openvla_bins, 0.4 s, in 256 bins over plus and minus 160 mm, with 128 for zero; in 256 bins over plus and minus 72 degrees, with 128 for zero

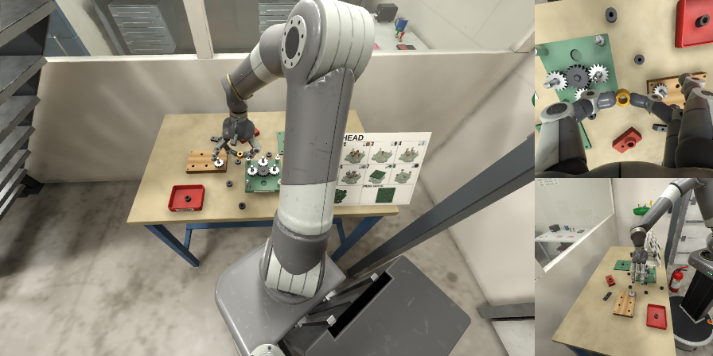R -109 -89 849, -7 66 74, -99 -16 5, 18, tips 0 -23 157, 30 95 176, 0 18 160, -30 94 176. Base. Head -36 55. Camera 795, 0 -57 -82

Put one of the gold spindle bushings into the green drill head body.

185 171 113 128 118 113 6 128 128 128 128 128 128 128 128 128 128 128 128 128 128 128 128 128
